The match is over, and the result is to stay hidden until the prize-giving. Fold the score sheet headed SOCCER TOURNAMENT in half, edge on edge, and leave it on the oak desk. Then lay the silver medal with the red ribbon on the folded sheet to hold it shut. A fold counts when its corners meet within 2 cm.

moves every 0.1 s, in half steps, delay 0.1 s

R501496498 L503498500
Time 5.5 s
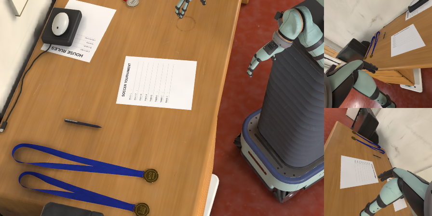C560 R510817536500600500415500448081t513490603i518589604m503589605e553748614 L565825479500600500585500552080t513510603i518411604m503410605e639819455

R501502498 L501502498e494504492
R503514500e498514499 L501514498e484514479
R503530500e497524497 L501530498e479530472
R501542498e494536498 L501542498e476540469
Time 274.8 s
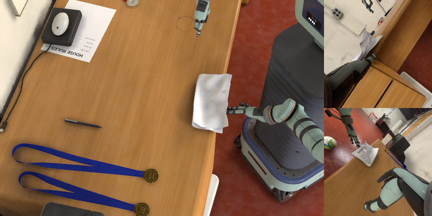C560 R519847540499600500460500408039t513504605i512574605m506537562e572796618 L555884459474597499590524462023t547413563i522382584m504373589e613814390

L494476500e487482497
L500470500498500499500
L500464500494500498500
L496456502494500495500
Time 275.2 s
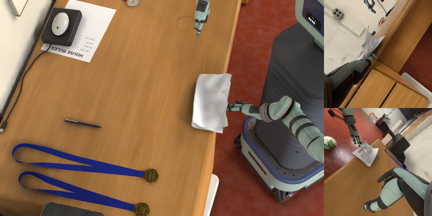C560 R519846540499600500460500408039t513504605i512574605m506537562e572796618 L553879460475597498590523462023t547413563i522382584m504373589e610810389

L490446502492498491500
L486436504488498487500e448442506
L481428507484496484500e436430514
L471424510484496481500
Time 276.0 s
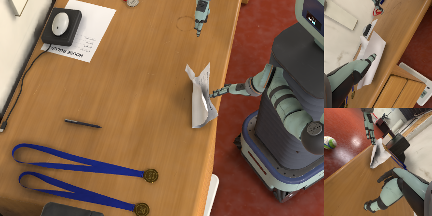C560 R519847540499600500460500408039t513504605i512574605m506537562e572796618 L542852462497597476594494465023t547413563i522382584m504373589e586782399

L492486504
L501496498500500500500
hold
hold
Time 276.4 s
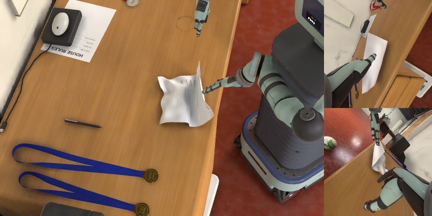C560 R519846540499600500460500408039t513504605i512574605m506537562e572796618 L539849463500596472594490466023t547413563i522382584m504373589e585780400

hold
hold
hold
hold
L480484502495498493500
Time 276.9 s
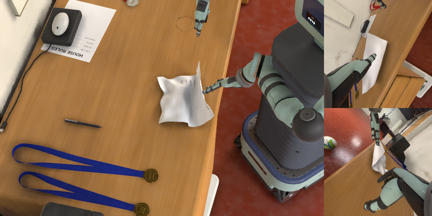C560 R519847540499600500460500408039t513504605i512574605m506537562e572796618 L539850463500596472594490466023t547413563i522382584m504373589e585780400

L458474506490496487500
R502498501 L445472509488498487500
L440476507486498488500
L437486507488498487500
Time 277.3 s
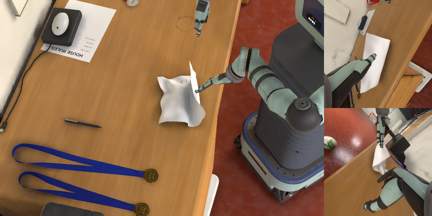C560 R519847540499600500460500408039t513504605i512574605m506537562e572796619 L529845464509593465593479469023t547413563i522382584m504373589e578775410

L435498506489500488500
L435510506491500492500
L439520504494502495500
L446530502495504496500
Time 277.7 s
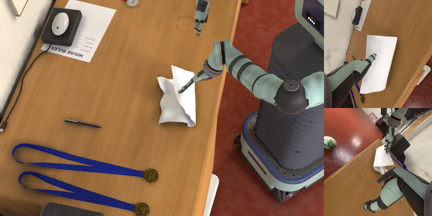C560 R519847540499600500460500408039t513504605i512574605m506537562e572796619 L517846465518589458591469472023t547413563i522382584m504373589e574776421

L453536500496504499500
L463534500497504500500
L472530500
L486518498499502502500
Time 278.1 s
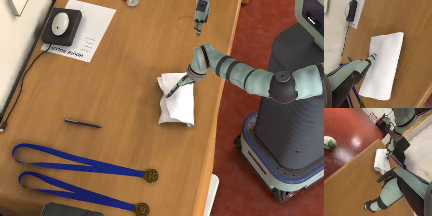C560 R519847540499600500460500408039t513504605i512574605m506537562e572796619 L505854466520587455589465471023t547413563i522382584m504373589e572786436

hold
L503498500
hold
R496498499500498500500 L504494498
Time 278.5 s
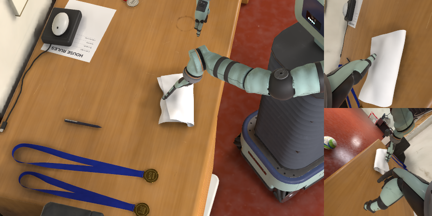C560 R519847540499600500460500408039t513504605i512574605m506537562e572796619 L503856466520587455589465470023t547413563i522382584m504373589e572786437

R469500497500486500500 L508480496500498500500
R440502497500472500500 L514466496500496500500
R424504497500464500500e425504468 L531470497500490500500e499470470
R420504496500464500500e426516461 L548482499500484500500
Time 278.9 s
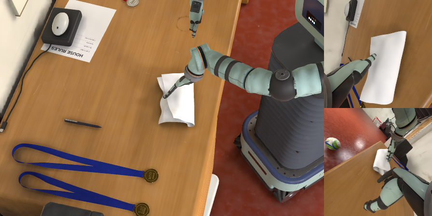C560 R512847539500600500471500404039t513504605i512574605m506537562e564795616 L505852466520587455589465472023t547413563i522382584m504373589e572784434

R422502497500464500500 L544502500501484498500
R422500497499464502500 L530520504501486498500
R422502497500464503500 L513530506500488500500
R422502497502464501500 L499532507498490499500
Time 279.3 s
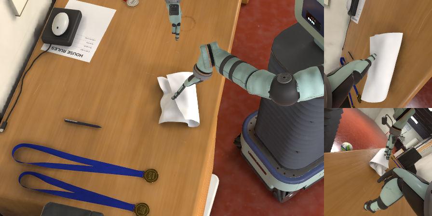C560 R493849539501600499499499400039t513504605i512574605m506537562e548799607 L513853466524587458592465481023t547413563i522382584m504373589e572781429

R423502495502464501500 L495532506
R430502496500468503500 L493530505500498500500
R460498498500480503500 L493526502
R491496498 L496522502
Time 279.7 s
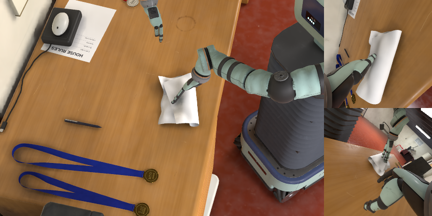C560 R476850538501600499526499403039t513504605i512574605m506537562e533802591 L511861467527587459592464486023t547413563i522382584m504373589e573787435

L502518501
R504496501 L503512500
L501506498i501497496
hold
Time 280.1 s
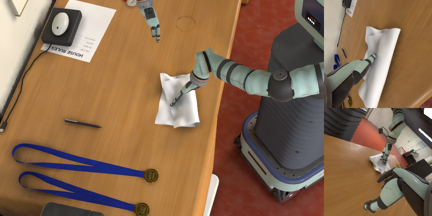C560 R474850538500600499529499404039t513504605i512574605m506537562e531802589 L510865468527587459593465486023t547413563i522381584m504373589e573791438

Li501497495
Li501499497
Li501499497m500497496
Li501498496m500497495
Li501498495
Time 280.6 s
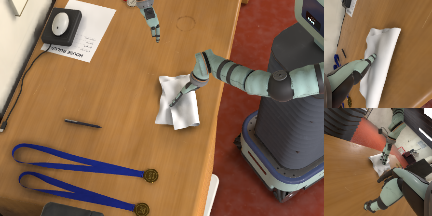C560 R474850538500600499528499404039t513504605i512574605m506537562e531802589 L510866468527587459593465486023t547413563i522381583m504373588e573791438

Lm500498497
R504494498 Li500499497
Li500500501m500498497
R503496500 Li500500501m500497496
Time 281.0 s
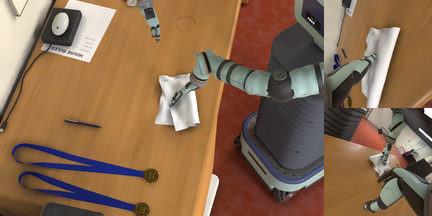C560 R474850538500600499528499404039t513504605i512574605m506537562e531802590 L510866468527587459593465486024t547413563i523379579m504373588e573791438

Li500501502m500497495
Lm500497495
Lm500496494
Lm500498497
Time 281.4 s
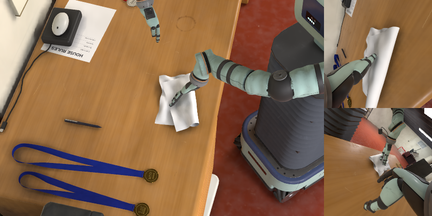C560 R474850538500600499528499404039t513504605i512574605m506537562e531802589 L510866468527587459593465486025t547413563i523379581m504372587e573791438

Lm500499498
hold
Lm500499499
Lm500498497
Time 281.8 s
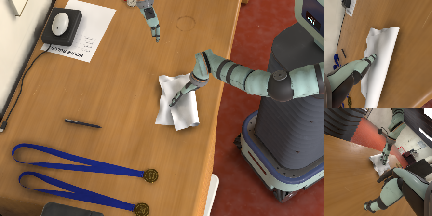C560 R474850538500600499528499404039t513504605i512574605m506537562e531802589 L510866468527587459593465486024t547413563i523380581m504373588e573791438

Lm500497496
Lm500498497
Lm500499498
hold
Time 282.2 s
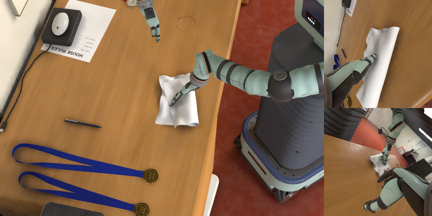C560 R474850538500600499528499404039t513504605i512574605m506537562e531802589 L510866468527587459593465486024t547413563i523380581m504372588e573791438

Lm500498497
hold
L504494498m500497496
L504488498m500497495
L504478498m500497496
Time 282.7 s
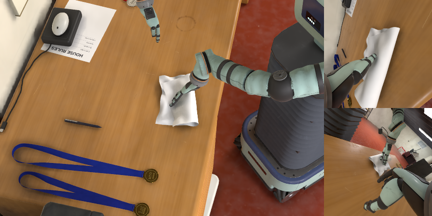C560 R474850538500600499528499404039t513504605i512574605m506537562e531802589 L510865468527587459593465486024t547413563i523380581m504373588e573791438

L506466500495502503500m500498497
L507452498492506506500
L508440494489508507500
L510436488486510507500e494452482
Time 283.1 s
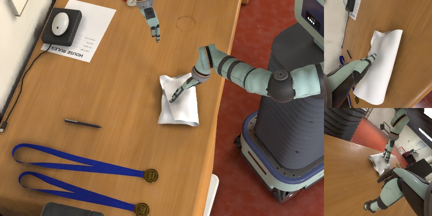C560 R474850538500600499528499404039t513504605i512574605m506537562e531802589 L511856467522586453593468484024t547413563i523380581m504373588e572784433

L513438475488514508500m500498497
L516446459491520511500
L519468443497524510500
L523488433502526507500
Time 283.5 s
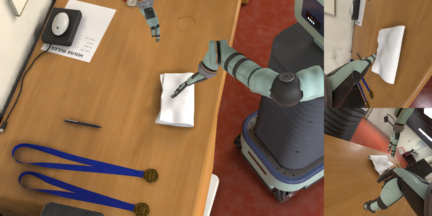C560 R474850538500600499528499404039t513504605i512574605m506537562e531802589 L513845458507583445593474472024t547413563i523380581m504373588e574774421

L524498431503528505500
L519498443502524504500
L513498469
L505498491500502500500
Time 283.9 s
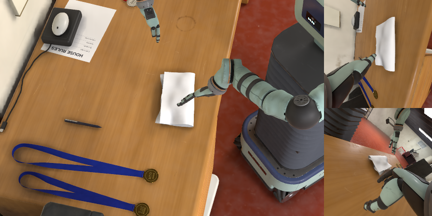C560 R474850538500600499528499404039t513504605i512574605m506537562e531802589 L516845447496584447588478457024t547413563i523380581m504373589e580774406

hold
hold
hold
hold
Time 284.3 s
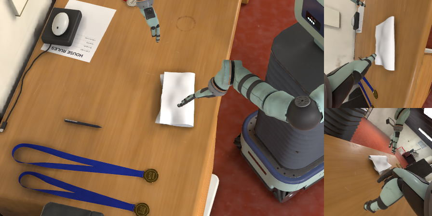C560 R474850538500600499528499404039t513504605i512574605m506537562e531802589 L516845447496584446588477457024t547413563i523380581m504373589e580774406

L503496497
hold
hold
R517498462500508500500t500498500i500502500 L524502478503506503500
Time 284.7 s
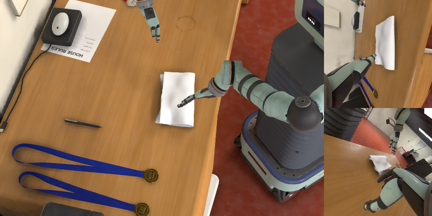C560 R474850538500600499528499404039t513504605i512574605m506537562e531802589 L516845446496584446588477457024t547413563i523380581m504373589e581774406

R531502419500516500500t500493500i500507500 L544506456507512504500
R537502400502520501500 L551508446509512505500
R537502397500522500500 L551508446507512504500e554500439
R538502399500522500500 L551508449507514504500e556498443
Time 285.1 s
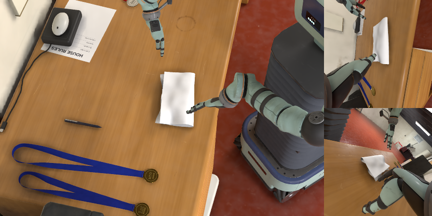C560 R480851521500600501517501401048t513498605i512581605m506537562e531805588 L524847438489587451584482449024t547413563i523380581m504373589e588775395

R537502400499520502500 L550508450507514504500
R535504399497520500500 L550508450507512504500
R537504397498520499500 L549506447507512504500
R537506397500520500500e489532441 L549508447509512502500
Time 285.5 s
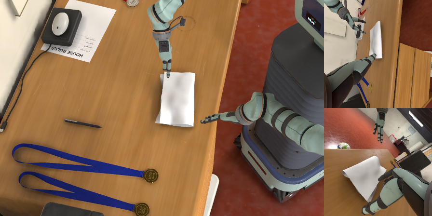C560 R487853499500600500501500400049t513497605i512581605m506537562e529810581 L535849427482589458579488440024t547413563i523380581m504373589e602775382

R533512402499518502500e493536434 L548508452509512502500
R520526417499512502500 L530504470
R507540438 L511500491
R501546464 L502498501500500500500
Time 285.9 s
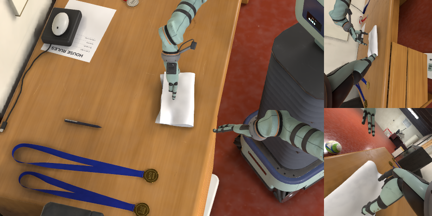C560 R492858479500600501490501400049t513497605i512581605m506537562e527816568 L542851418477590464575492434024t547413563i523380581m504373589e616774374

R499544483
R501536496
R503526500
R503514505499496502500
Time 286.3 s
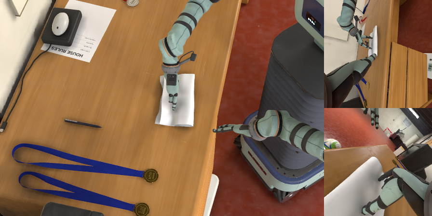C560 R492867476500600500490500400049t513497605i512581605m506537562e529821562 L542851419477590464575492434024t547413563i523380581m504373589e616774374

R503502515500492500500
R502498528500486500500
R503500537500480500500i501500500 L499498504
R502498544500474500500 L489504519500502500500
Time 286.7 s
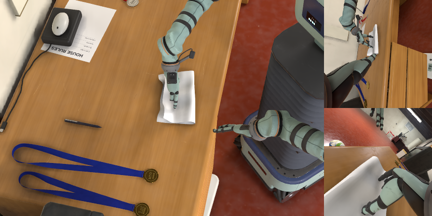C560 R492869480500600500499500400050t513497605i512582605m506537562e530821564 L542851419477590464575492434024t547413563i523380581m504373589e616774374

R501498548500470500500 L480512536502502501500
R502498554500468500500 L477516543503504503500
R502498557500466500500t500499499i500499500 L475516545503504503500
R504498558500464500500 L477514546503504503500
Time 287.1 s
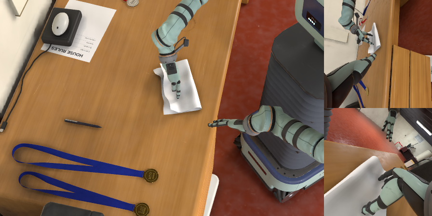C560 R492869492500600499525499403050t513497605i513582605m506537562e530818571 L537855428476591466573494432024t547413563i523380581m504373589e609780378

R504498558501464498500 L475514545
R505498554501466498500 L477516543503502503500
R503498549502470501500i500499501 L477516543503504503500
R504498545502472501500 L477514543503504503500
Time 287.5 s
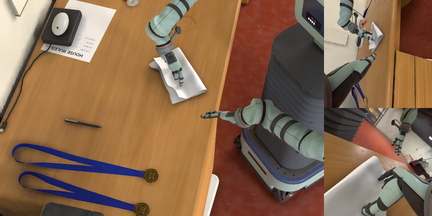C560 R493869503500600499546499411050t513497604i513582605m506537562e530816574 L532859436474591468572496431024t547413563i523380581m504373589e603784383

R502498541501474498500i500498501 L477514543503504503500e469520531
R503496531501480498500 L477514543503504503500e467518533
R502496523503486500500i500498500 L475514545503504503500
R503498515502492501500t500501501 L477514543502504504500
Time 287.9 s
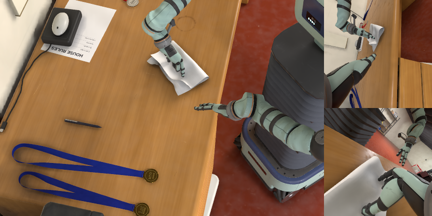C560 R493869511500600500561500421050t513496604i513582606m506537562e529814576 L526863446472591470570498429024t547413563i523380581m504373589e596789389

R502498507500496500500 L479512540
R503496503 L489506525502502501500
hold
L503498500
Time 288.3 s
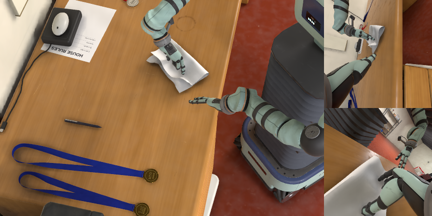C560 R493869513500600500563500423050t512497605i513581605m506537562e529813577 L522865453471591472569499427024t547413563i523380581m504373589e591793396

hold
hold
R503498500t501501500
hold
R503500500i501500500
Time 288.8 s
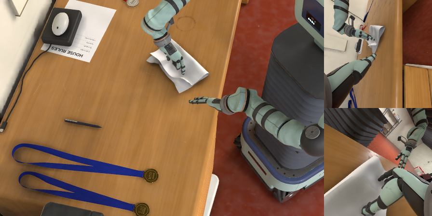C560 R493869513500600500563500423050t513497605i513581605m506537562e529813577 L522865453471591472569500427024t547413563i523380581m504373589e592793396

Rt501502500
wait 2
Rt500501500
hold
Ri499500500 L494498508500506497500
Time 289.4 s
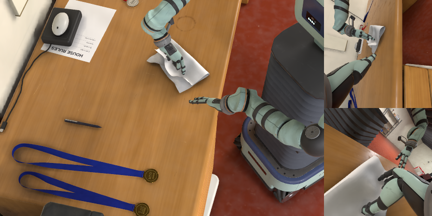C560 R493869513500600500563500423049t513497604i513582605m506537562e529813577 L522865453471591472569500427024t547413563i523380581m504373589e592793396

L476500522501518493500
L463500532501526490500
L461500537499530489500
L463502534501528490500e439432585
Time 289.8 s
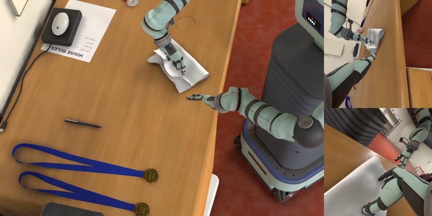C560 R493869513500600500563500423050t513497604i512582605m506537562e529813577 L516866459473593476557496418024t547413563i523380581m504373589e582784406

Ri500499500 L467504530501520493500e454456579
L475506526500512497500
L486512522
L496514515
